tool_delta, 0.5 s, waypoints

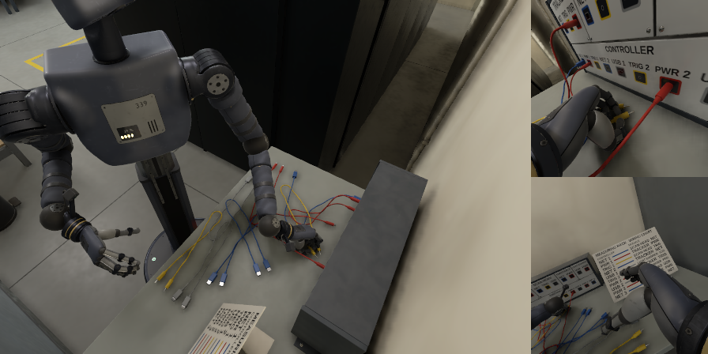R -332 737 353, 87 46 19, 30 -20 -93, 96, tips 15 -12 123, 21 106 124, 4 106 125, -13 107 122, -28 104 102. L 199 979 461, 34 90 -26, -86 19 -47, 0, tips 18 -36 107, 19 -57 108, 6 -44 68, -9 -40 61, -21 -40 54. Base. Camera 979, 2 77 64, 100 -3 0

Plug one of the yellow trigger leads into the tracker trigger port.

R500500501t500500500i500500500m500500500r500500500l500500500 L514491464499501495500t503479485i504519486m500500495r500499497l500499497 B500500500
